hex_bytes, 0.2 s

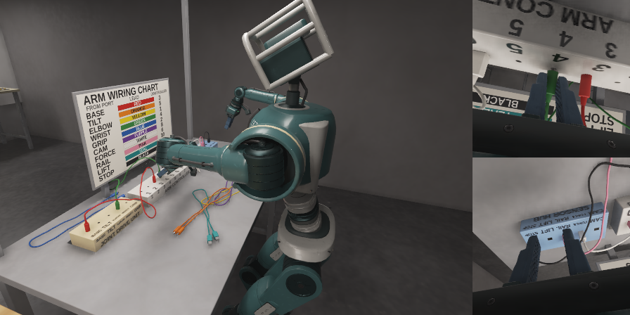R -36 404 1427, -33 94 11, -33 0 -94, 30. L -323 524 1041, -72 65 25, -32 0 -95, 13. Base. Camera 598, 1 39 92, 100 -3 0

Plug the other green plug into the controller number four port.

800800800800800800BA78307FE828800800800FF5800800800
